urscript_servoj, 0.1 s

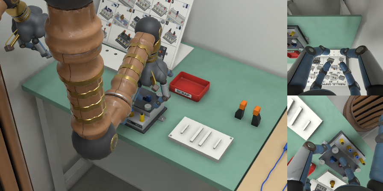R joints -17 0 -6 104 0 -104 -75, 496 -65 101, 0 0 -100, -14 99 0, 47, tips 0 -33 179, 146 0 157, 0 33 179, -146 0 157. L joints 9 -37 3 144 3 -79 -48, 380 304 221, 46 7 -88, -72 61 -33, 50, tips 0 35 179, 35 0 179, 0 -35 179, -34 0 179. Torso joints 645. Base. Camera -348 -800 1102, 56 50 -66, 67 -74 0
servoj([-0.2908, -0.0050, -0.1128, 1.8167, -0.0056, -1.8090, -1.3103]) # right
rq_move(194) # right
set_thumb([0.000, -0.033, 0.179]) # right
set_index([0.146, 0.000, 0.157]) # right
set_middle([0.000, 0.033, 0.179]) # right
set_ring([-0.146, 0.000, 0.157]) # right
servoj([0.1611, -0.6383, 0.0513, 2.5081, 0.0570, -1.3843, -0.8364]) # left
rq_move(190) # left
set_thumb([0.000, 0.035, 0.179]) # left
set_index([0.035, 0.000, 0.179]) # left
set_middle([0.000, -0.035, 0.179]) # left
set_ring([-0.034, 0.000, 0.179]) # left
set_torso([0.645])
set_base([0.000, 0.000, 0.0000])

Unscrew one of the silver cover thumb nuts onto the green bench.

servoj([-0.2909, -0.0074, -0.1131, 1.8129, -0.0060, -1.8028, -1.3102]) # right
set_ring([-0.147, 0.000, 0.157]) # right
rq_move(191) # left
set_thumb([0.000, 0.034, 0.178]) # left
set_index([0.035, 0.000, 0.178]) # left
set_middle([0.000, -0.034, 0.178]) # left
set_ring([-0.034, 0.000, 0.178]) # left
